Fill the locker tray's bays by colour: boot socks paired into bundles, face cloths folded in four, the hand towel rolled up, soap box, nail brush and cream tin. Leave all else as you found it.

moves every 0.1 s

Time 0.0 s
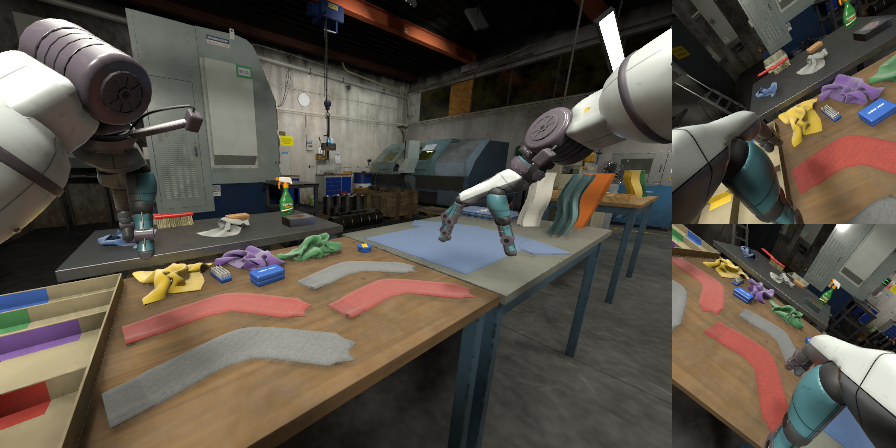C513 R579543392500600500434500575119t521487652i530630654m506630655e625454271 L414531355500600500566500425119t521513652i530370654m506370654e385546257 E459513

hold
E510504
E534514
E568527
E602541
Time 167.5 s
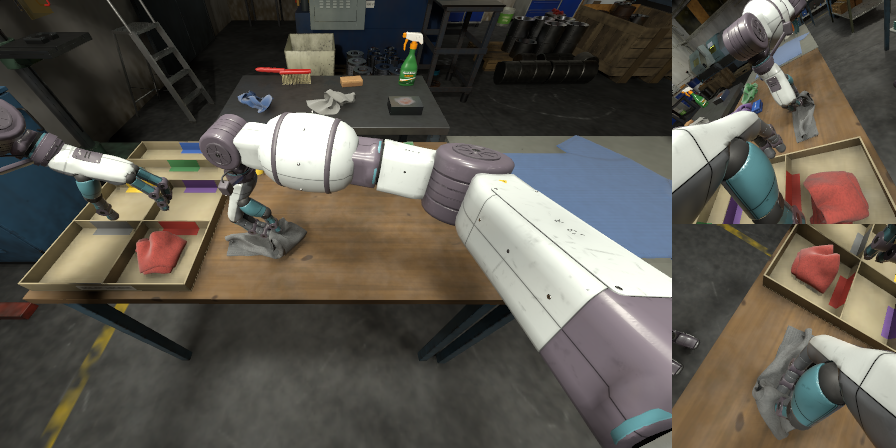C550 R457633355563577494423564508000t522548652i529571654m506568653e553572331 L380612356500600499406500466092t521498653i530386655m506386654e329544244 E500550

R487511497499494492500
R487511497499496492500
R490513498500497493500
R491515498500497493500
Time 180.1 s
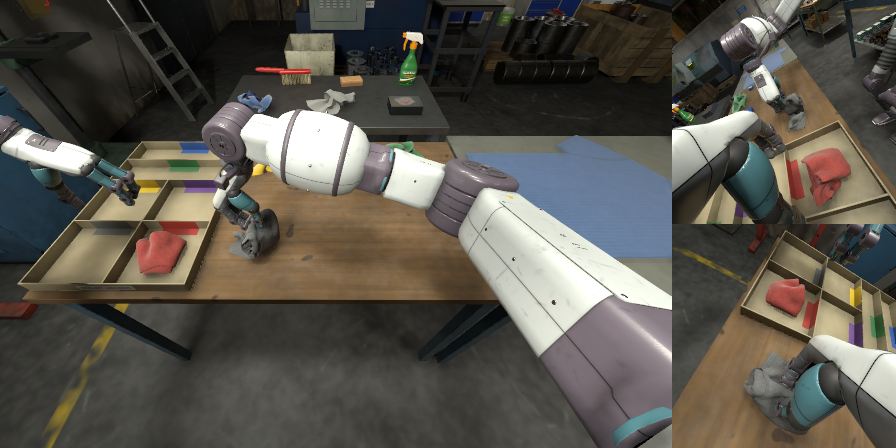C550 R446627356543590492412544518004t523549652i530574654m506573653e556578329 L363605356500600500401500483092t521498653i530386655m506386654e329544246 E500550

R481502500497493492500i500482493
R482503499499494492500
R483504498499494491500e466487502
R483506498499494491500e467481502
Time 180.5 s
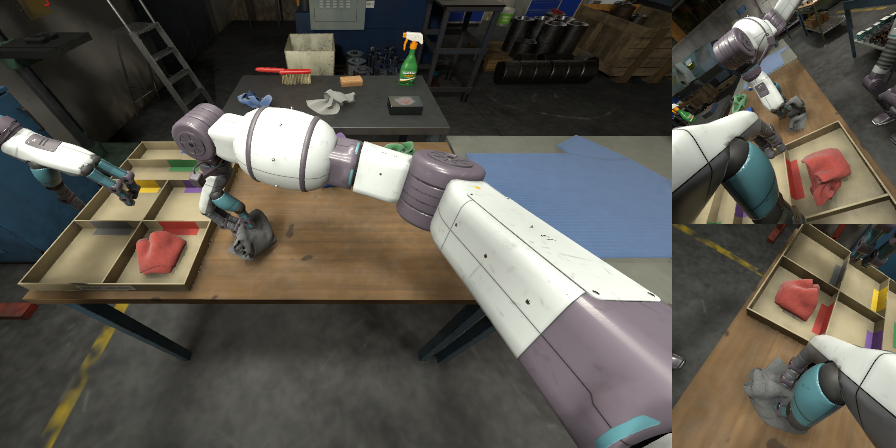C550 R440628356554584494417555509004t524548652i531574654m506573653e542574330 L363605356500600500401500483092t521498653i530386655m506386654e329544246 E500550

R483508499500494492500e468477502
R484508498500495493500e469483500
R485508497500495493500
R486509497500496493500
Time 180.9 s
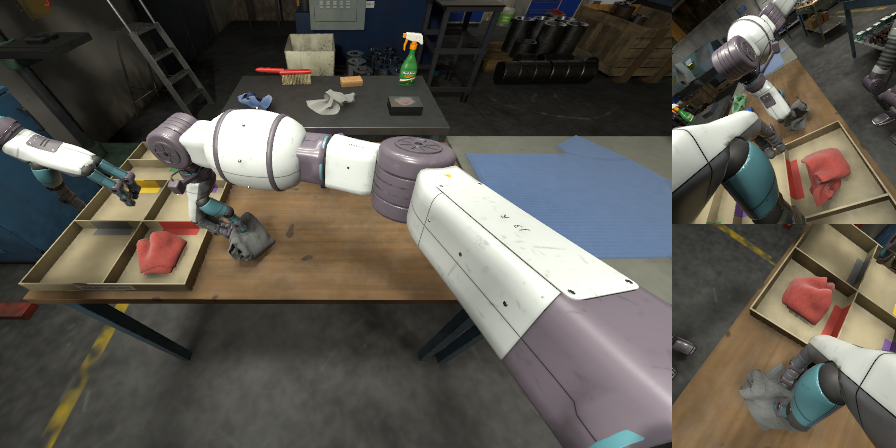C550 R434632355563577498423563503004t524548652i531574654m506573653e529568330 L363605356500600500401500483092t521498653i530386655m506386654e330544246 E500550

R487510499500496493500
R488513499500496494500
R488513499500496495500
R488514499500497496500
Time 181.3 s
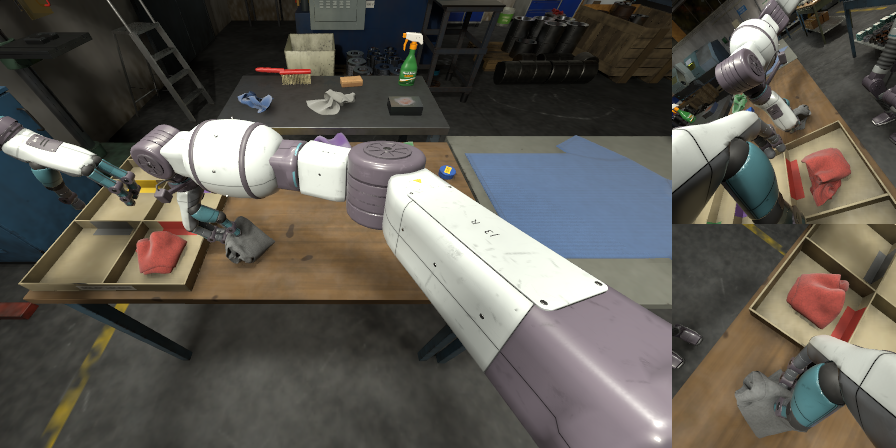C550 R429636355570572501428570499004t524548652i531574654m506573653e518568327 L363605356500600500401500483092t521498653i530386655m506386654e330544246 E500550

R488514500500498497500
R490511500
R493507501
R497503501501500500500
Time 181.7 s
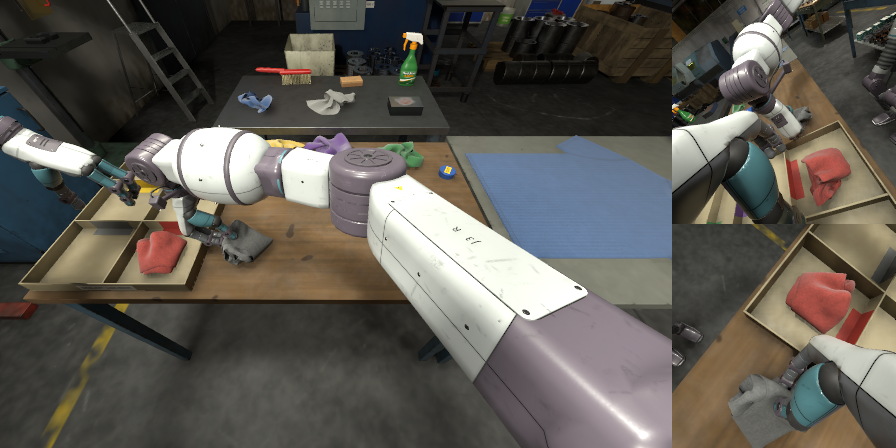C550 R426640355571570502430571498004t524548652i531574654m506571653e511569324 L363605356500600500401500483092t521498653i530386655m506386654e330544246 E500550

hold
hold
hold
R501500500t500522491i499484494m500495498
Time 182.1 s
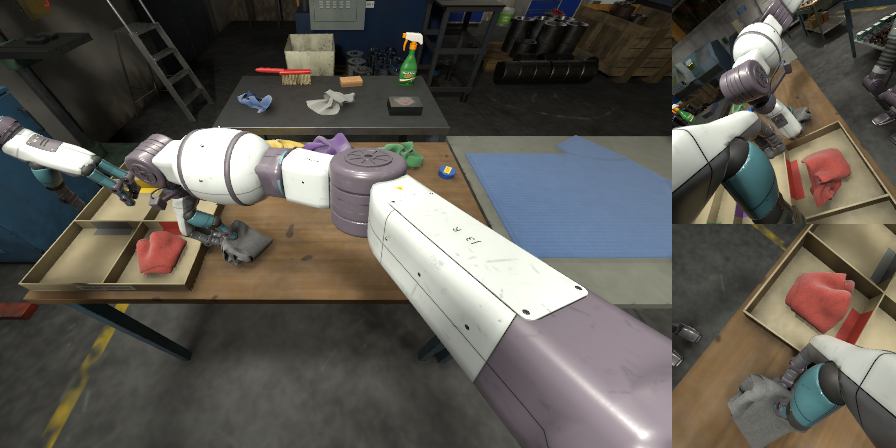C550 R426640355571571502429571499004t524548652i531574654m506571653e511569324 L363605356500600500401500483092t521498653i530386655m506386654e329544246 E500550

R503500500t500520493i499485495m500496499
R504498500t499513495i499489496m500498499
R505496500t498502499i499496499m500501500
R503493500t497491501i499504500m500506501
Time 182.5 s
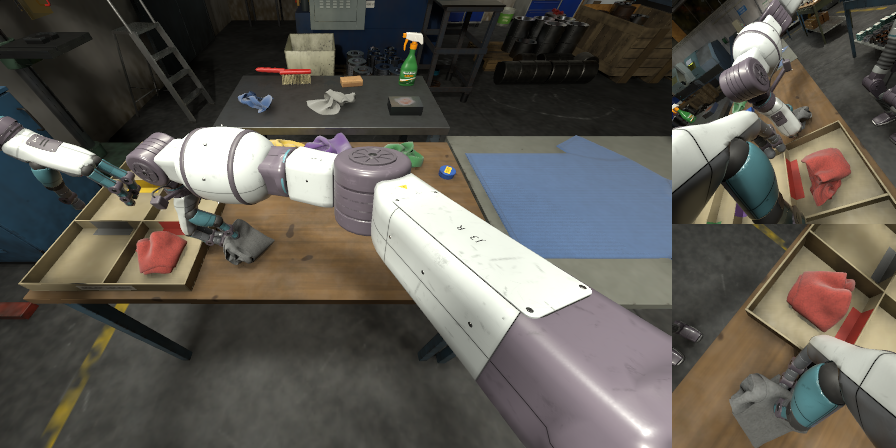C550 R427639355571570502430571498007t523546652i530574654m506574654e513569325 L363605356500600500401500483092t521498653i530386655m506386654e330544246 E500550

R501493500t498493501i500501500m500502501
R497490500t498491501i500505500m500505501
R494488500t499496500i500502500m500501500
R491484500t500495500i500504500m500504500e492488500
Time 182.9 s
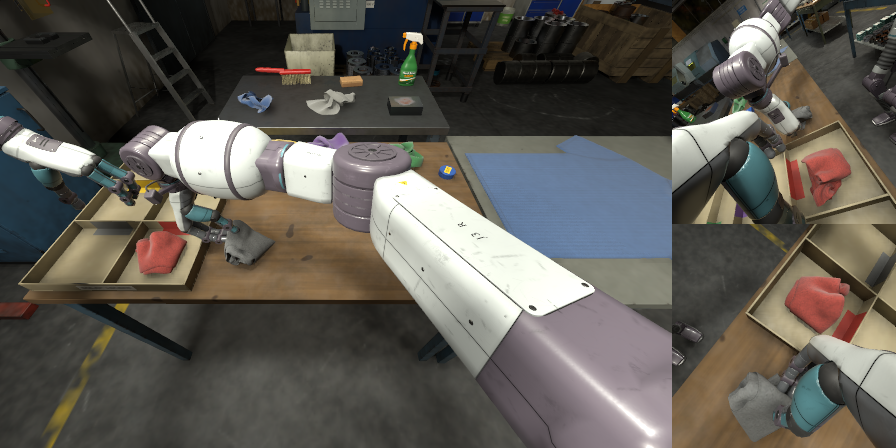C550 R426636355571570502430571498020t521537653i530578654m506578655e512568325 L363605356500600500401500483092t521498653i530386655m506386654e329544246 E500550

R491483500t500499500i500501500m500501500
R491484500t500497500i500504500m500504500
R492488500t500496500i500505500m500505500
R495493500i500504500
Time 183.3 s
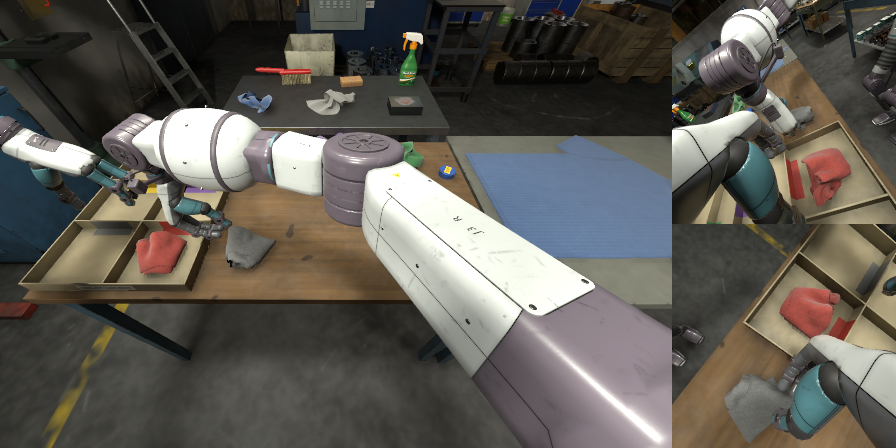C550 R422629355571570502430571498029t521533653i530583654m506583655e508563325 L363605356500600500401500483092t521498653i530386655m506386654e329544246 E500550

hold
hold
hold
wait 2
R505497499500502503500
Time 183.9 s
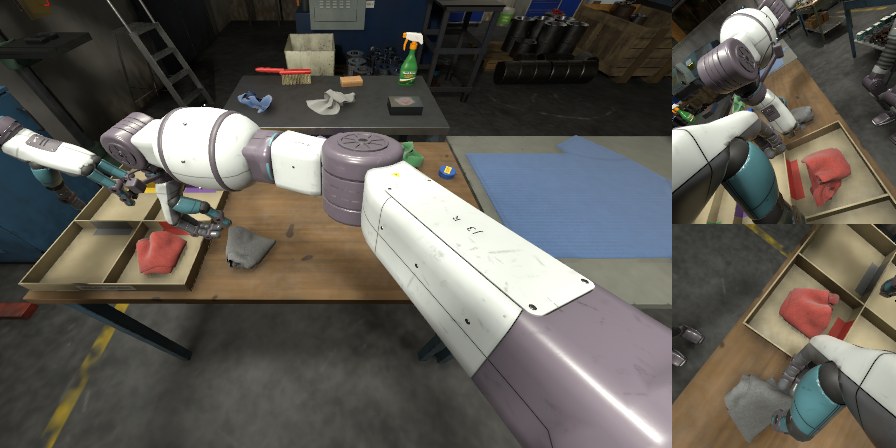C550 R423629355571570502430571498032t521532653i530584654m506584655e508563325 L363605356500600500401500483092t521498653i530386655m506386654e330544246 E500550

R511493499501504507500
R521489500502506511500 L501499500
R528486500502508513500e559503516
R532484500502509514500e565498515 L502499499
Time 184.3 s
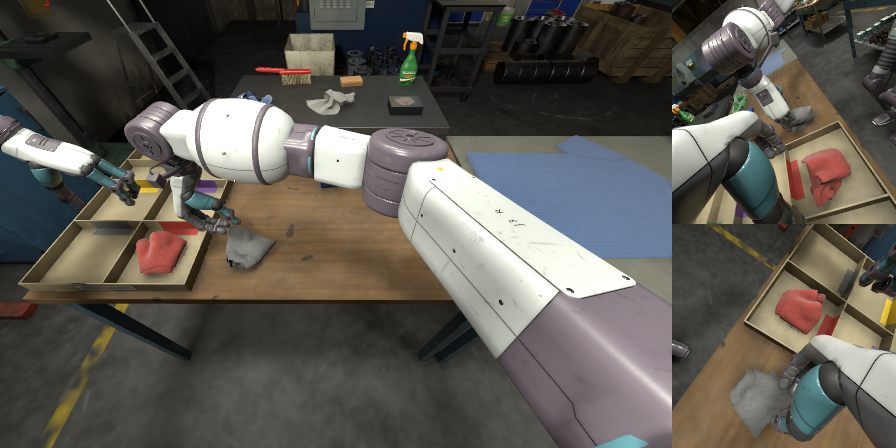C550 R430625354560580499420560507032t521532653i530584654m506584655e525564330 L363605356500600500401500483092t521498653i530386655m506386654e329544246 E500550

R531483500501509515500e565499511 L502500499
R531485500501509515500e565505506 L502500499
R533489500501509515500e564512501 L501501499
R533490500502510515500e563514496 L502500500
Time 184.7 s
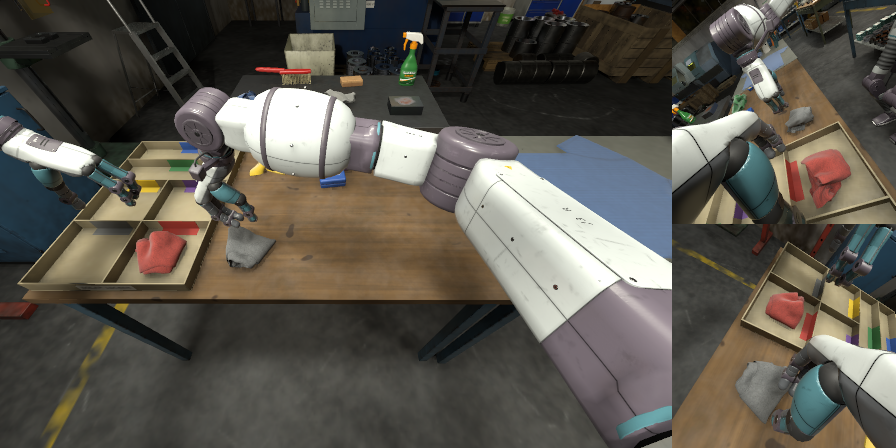C550 R442619354541591495411541519032t521532653i530584654m506584655e551566332 L364605355500600500401500483092t521498653i530386655m506386654e330544245 E500550

R533490501502510515500e561514492 L502500500
R533491500502509515500e560515489 L503500500
R534494500501509514500t500499500i500501500e558517486 L503501499t500501500i500499500m500499500
R534496499501509511500e554515484 L504501500500501500500
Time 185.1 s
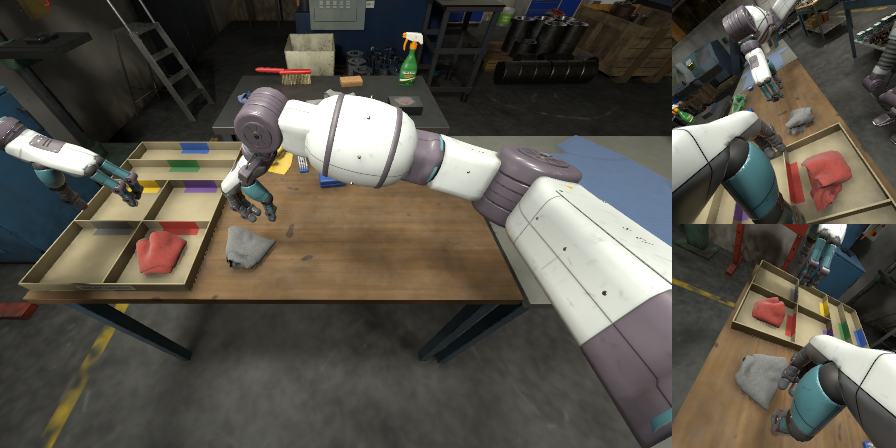C550 R455616354521598494408522532032t521532653i530585654m506584655e575572328 L365605355500600500401500483093t521499653i530386655m506385654e329544245 E500550

R535497499502510508500m500501500e548510484 L506501500500502500500t500502500i500498500m500498500
R534498498502511505500t501499500i500501500e543506485 L510502501500503500500
R534497499502512504500t501498500i500501500m500502500 L515504501500503500500i500498500
R534496499501512503500i500502500 L521505500500503499500t500501500m500499500
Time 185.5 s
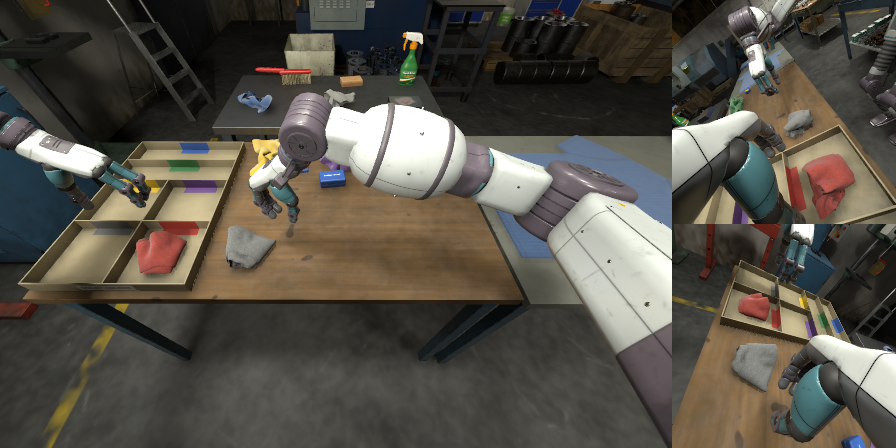C550 R468615354512599495413513547035t522530653i530586654m506586655e594575322 L370606356500600500401500487096t521500653i530384655m506384654e330545247 E500550

R536497500501512502500 L527506499500503499500t500502500i500498500m500498500
R536497501502512502500t500498500i500502500m500502500 L531506499500503500500
R535498502502512502500 L535507500500503500500
R535499504501512502500t500498500i500502500m500502500e531498483 L538509500500503500500t500501500i500498500m500498500
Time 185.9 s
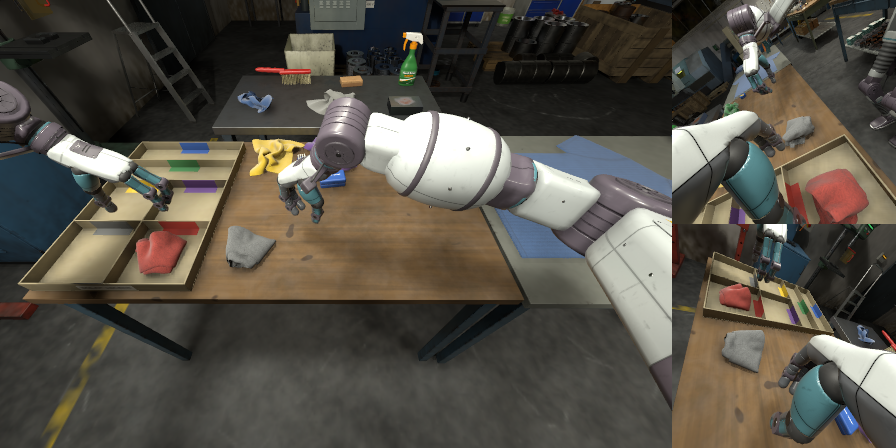C550 R483614354508600496422509562039t521528653i530588654m506588655e608576315 L383609355500600500400500491100t521502653i530382655m506382654e331546249 E500550

R535498505501512502500 L541511500500503500500t500501500
R536498504502512502500t500498500m500502500 L546514500500503499500t500502500i499498500m500498500e505504515
R537499501502512502500i500501500 L550515499500503499500
R537500501502512501500t500498500i500502500m500502500 L553514500500503499500t500502500i500498500m500498500
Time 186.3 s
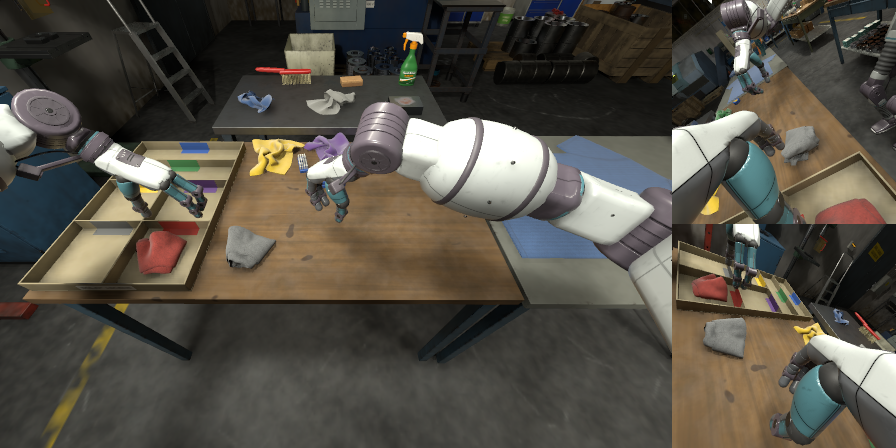C550 R497613355504600497433505574043t521526653i530590654m506590655e621576306 L402614355500600500400500495104t521504653i530380655m506380654e333548255 E500550

R537500502502512502500 L554514500500503500500
R536498503502512502500t500498500i500502500m500502500 L557515500500503500500t500502500i500498500m500498500
R536498502502512502500e527494477 L558516500500503499500e513510527
R529497502501510501500t500498500 L550513500500503499500i500499500m500498500e512507524
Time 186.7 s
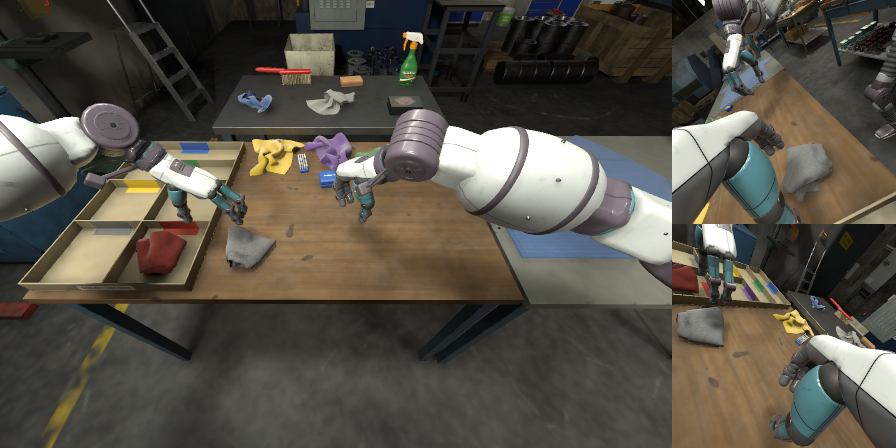C550 R512612356501600500446501584047t521525653i530592654m506592655e632575297 L425621355500600499400500500109t521507653i530377655m506378654e337553265 E500550

R521498501501507501500 L537510500
R510499501 L520506499
L507503499
hold
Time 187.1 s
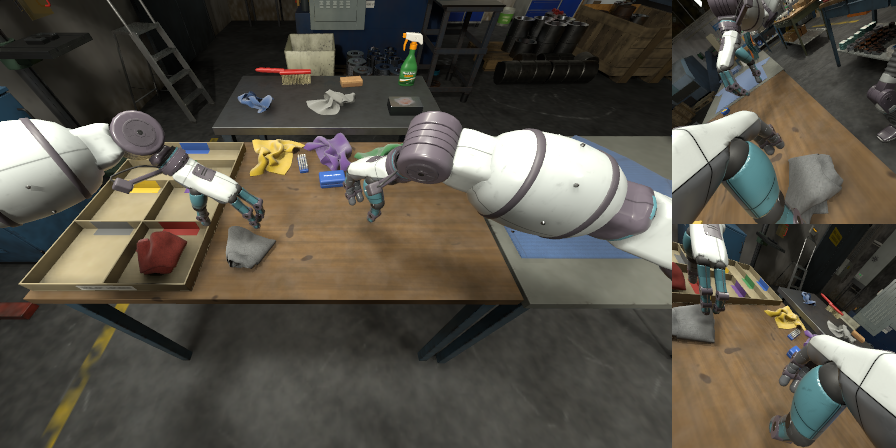C550 R515612357500600500450500587048t521524653i530592654m506592655e636574293 L432623355500600500400500501109t521507653i530377655m506377654e340555271 E500550

hold
R501500500500501500500
R501500500
hold
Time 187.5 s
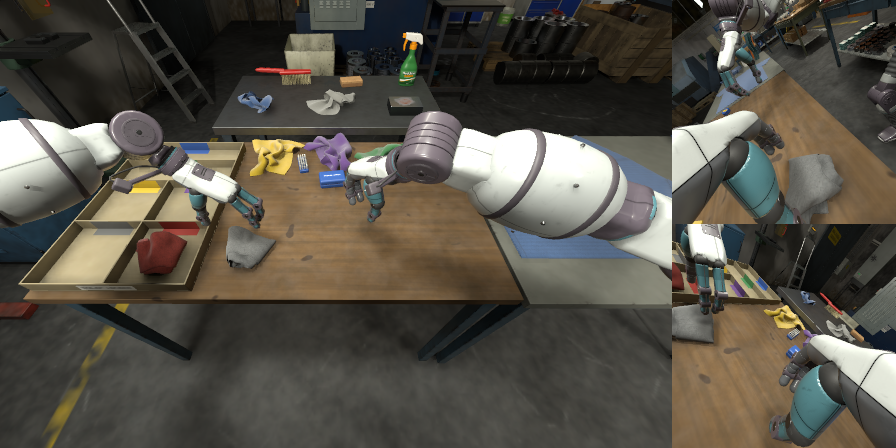C550 R516612357500600500451500587048t521524653i530592654m506592655e636574293 L432623355500600500400500501109t521507653i530377655m506377654e340555270 E500550

hold
L502505498500503500500t501502500i500499500m500499500
L504511495500507500500
L507519491500511500500t500503500i500498500m500497500
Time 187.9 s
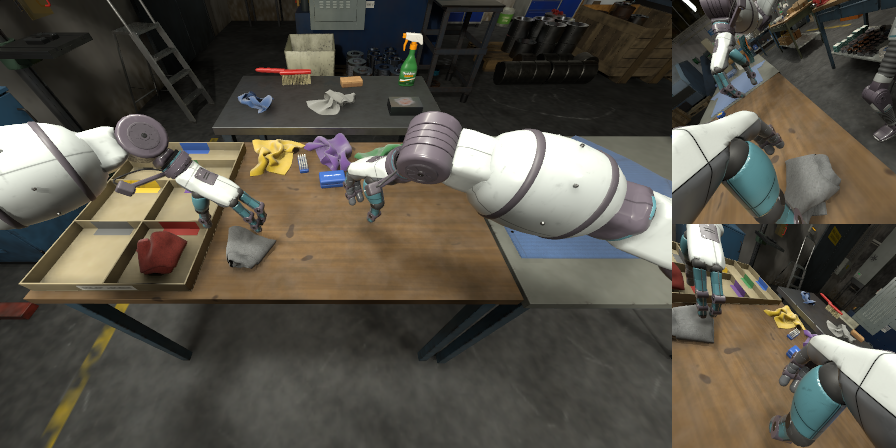C550 R516612357500600500451500587048t521524653i530592654m506592655e636574293 L433626354500600500400500507112t522509653i530376655m506376654e341556271 E500550

L508523489501513500500t500501500i500499500m500499500
L507524491500513500500t500502500i500498500m500497500
L504522495500511500500i500498500
L501521498e505505507
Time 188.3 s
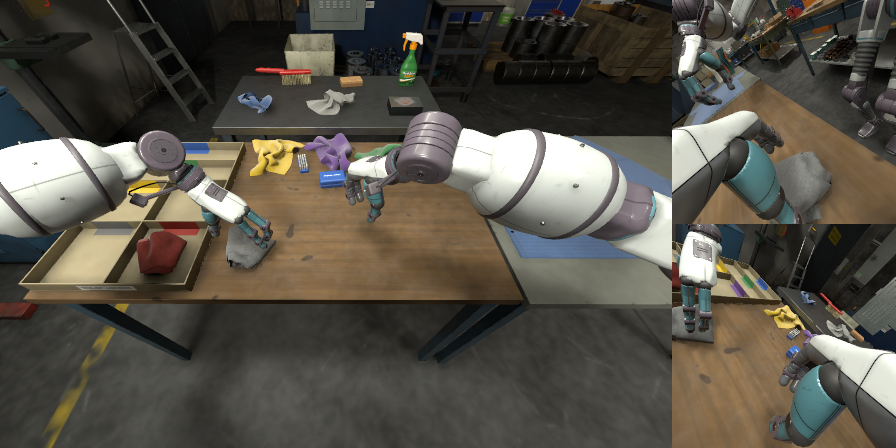C550 R516612357500600500451500587048t521524653i530592654m506592655e636574293 L435635351501600500403501523118t521511653i530373654m506373654e343561274 E500550

L499520500
L499518499
L499517498
L500516499
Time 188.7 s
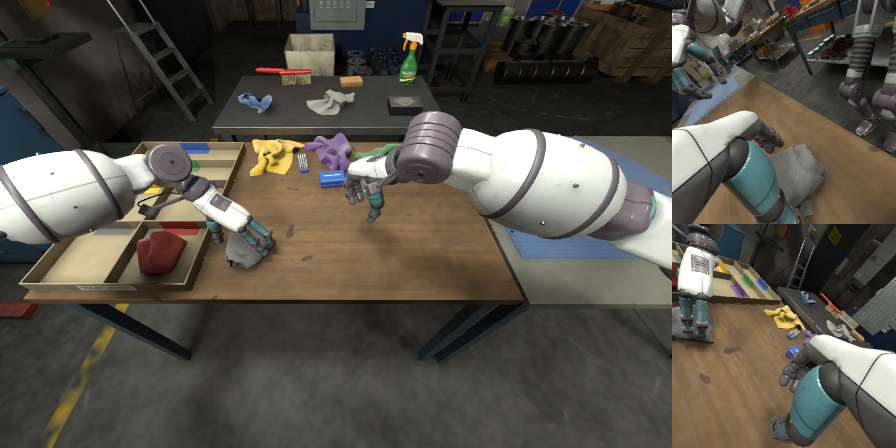C550 R516612357500600500451500587048t521524653i530592654m506592655e636574293 L435642350501600500403501523118t521511653i530373655m506373654e344563275 E500550

L500515500
L500512501
L500508500
hold
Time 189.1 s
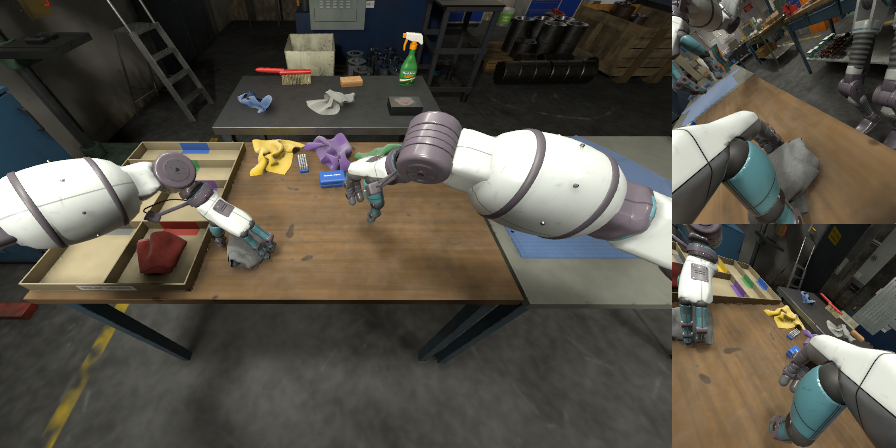C550 R516612357500600500451500587048t521524653i530592654m506592655e636574293 L435647350501600500403501523118t521511653i530373655m506373654e345565275 E500550

hold
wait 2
L500501500
Lt500496501i500501500m500503500
L501501500t500493501i500503500m500506500
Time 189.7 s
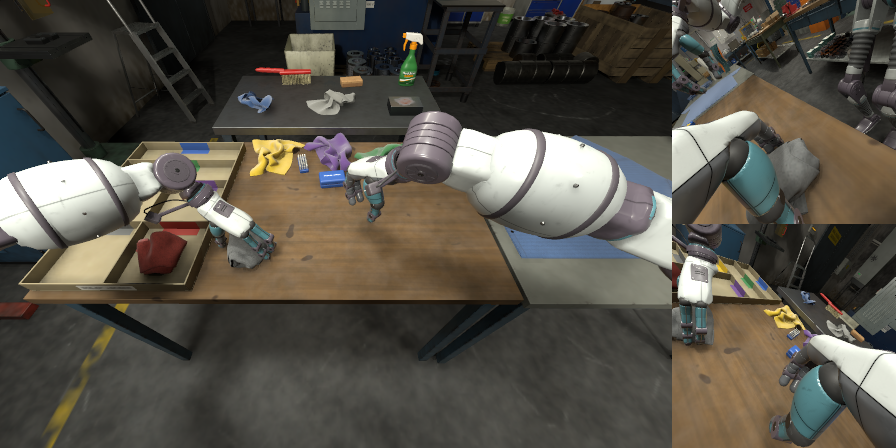C550 R516612357500600500451500587048t521524653i530592654m506592655e636574293 L435647350501600500403501523116t521510653i530374655m506373654e345565275 E500550

hold
Lt500497500i500499499m500504501
Li500496498m500502500
hold
Lt500498500i500491498m500503500
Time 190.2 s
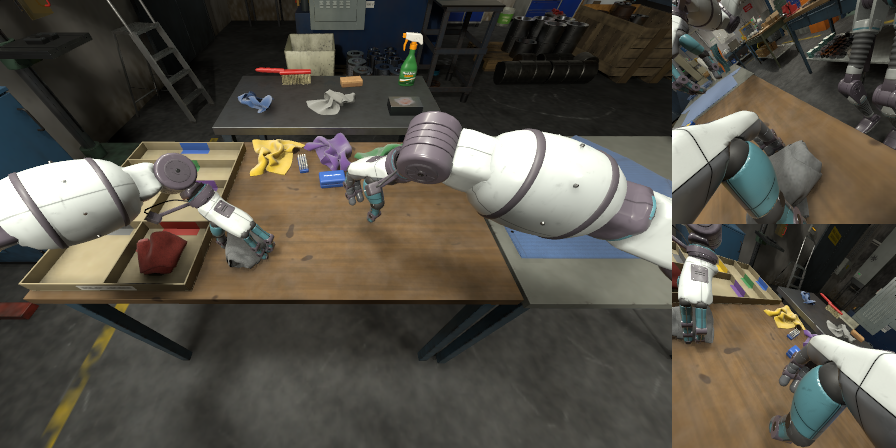C550 R516612357500600500451500587048t521524653i530592654m506592655e636574293 L435647350501600500403501523103t521504654i529381657m506380654e345565275 E500550

L501500501t500496499m500505500
Lt500494500m500507500
Lt500493500m500509500
L501501500t500494500i500497499m500505500
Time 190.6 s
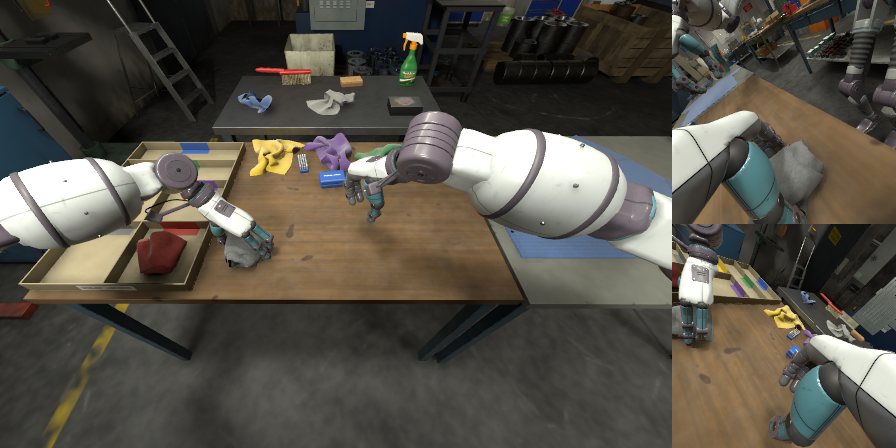C550 R516612357500600500451500587048t521524653i530592654m506592655e636574293 L436647351501600500403500523095t522497653i530375655m506388654e345565276 E500550

Lt500493500m500506500
Lt500491500m500508500
Lt500490500m500510500
Lt500489500m500511500
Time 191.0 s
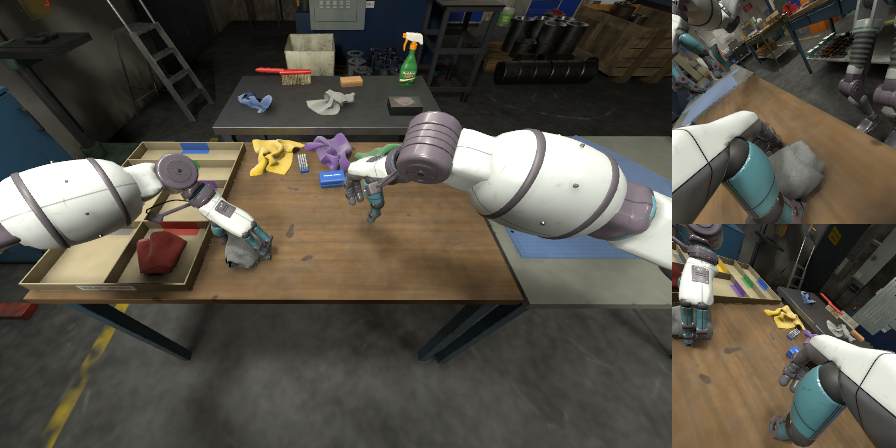C550 R516612357500600500451500587048t521524653i530592654m506592655e636574293 L436647351501600500403500523080t522487653i530375655m506397654e345565276 E500550

L501500500t500490500m500511500
Lt500491500m500511500
L502500500t500492500m500511500
Lt500493500m500505500
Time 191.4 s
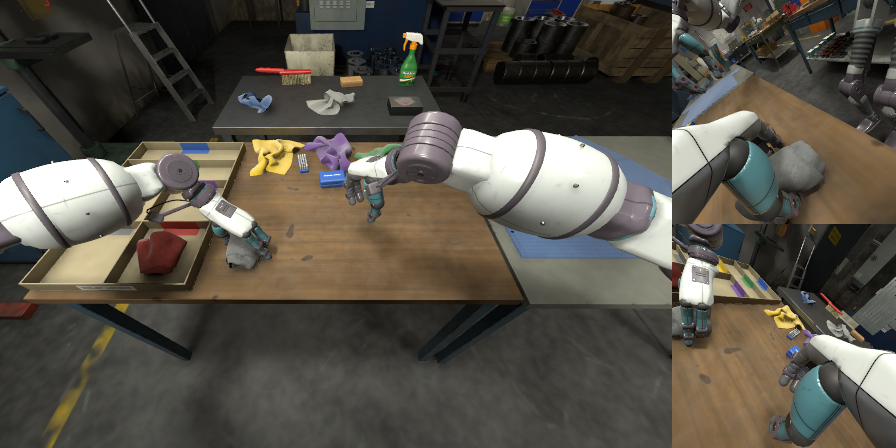C550 R516612357500600500451500587048t521524653i530592654m506592655e636574293 L436647351501600500403500523064t522477653i530375655m506411655e345565276 E500550

Lt500493500m500505500
L501501500t500493500m500505500
Lt500492500m500505500
Lt500492500m500506500
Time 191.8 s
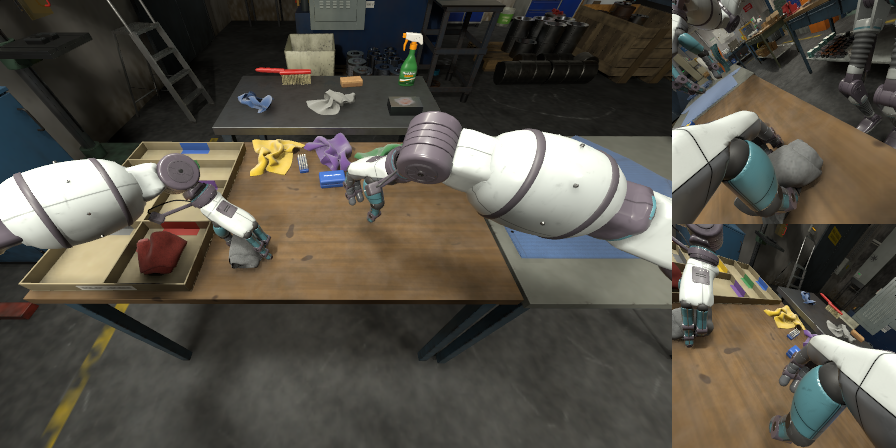C550 R516612357500600500451500587048t521524653i530592654m506592655e636574293 L437647351500600500403500523054t522469654i530375655m506415655e345565276 E500550

Lt500498499i500501500m500503499
Lt501489496i500510502m500506498
Lt502478493i500517503m500510497
Lt502476493i500514501m500510497
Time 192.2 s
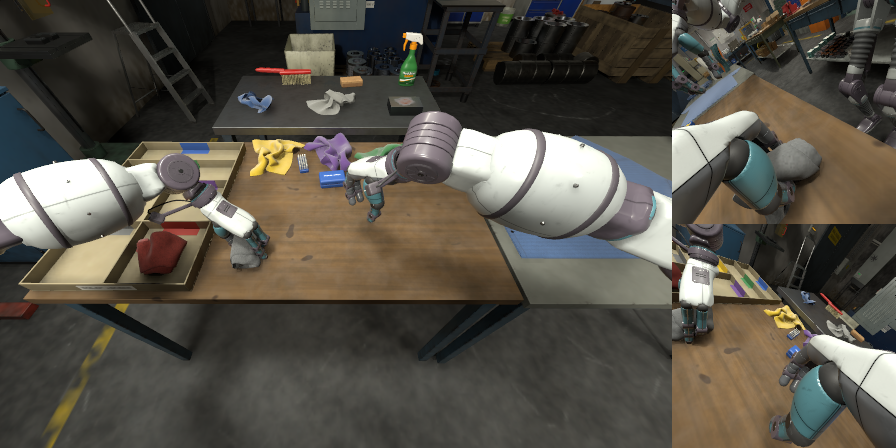C550 R516612357500600500451500587048t521524653i530592654m506592655e636574293 L437647351500600500403500523028t523456650i529393659m506421653e345565276 E500550

Lt501484495i500507500
Li500501499m501507498
Lt500491497i500499499
Lt500490497i500498498
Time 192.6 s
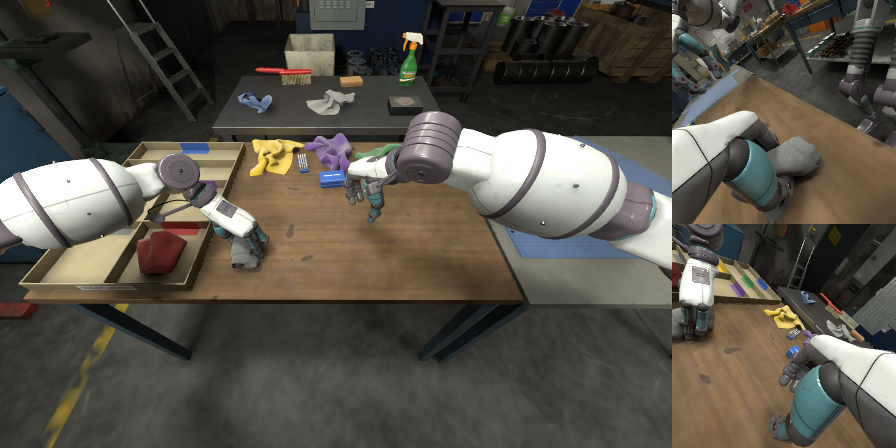C550 R516612357500600500451500587048t521524653i530592654m506592655e636574293 L437647351501600500403501523021t524452649i529401659m506421654e345565276 E500550

Lm500509497
Lt500489496i500499498
Lt500489496i500501499m500511497
L500498501t500488496i500502499m501512497
